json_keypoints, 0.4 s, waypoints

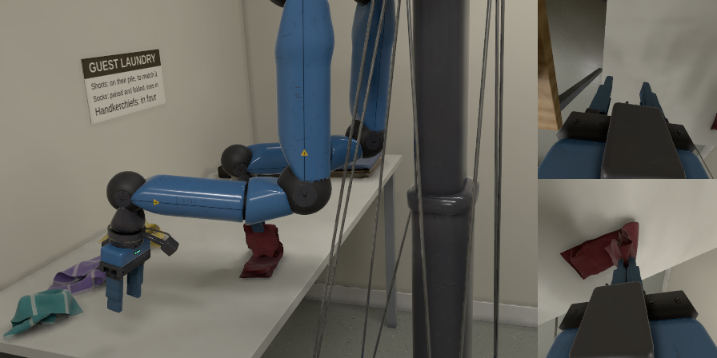R 354 -86 104, 7 -46 -89, 17 -87 46, 6. L 421 351 107, 21 1 -98, 6 -100 0, 50. Base. Camera -318 1105 601, 45 -85 -27, -89 -45 -8
{"right": {"points": [345.0, -31.0, 210.2, 351.5, -74.5, 97.7, 356.0, -97.5, 110.0]}, "left": {"points": [395.6, 349.3, 224.2, 422.7, 315.7, 106.9, 418.3, 385.8, 106.8]}, "base": [0.0, 0.0, 0.000]}

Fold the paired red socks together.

{"right": {"points": [329.7, 11.3, 170.9, 337.9, -43.9, 63.8, 345.5, -65.0, 78.7]}, "left": {"points": [395.9, 349.4, 223.9, 423.0, 315.7, 106.6, 418.5, 385.9, 106.4]}, "base": [0.0, -0.1, 0.000]}
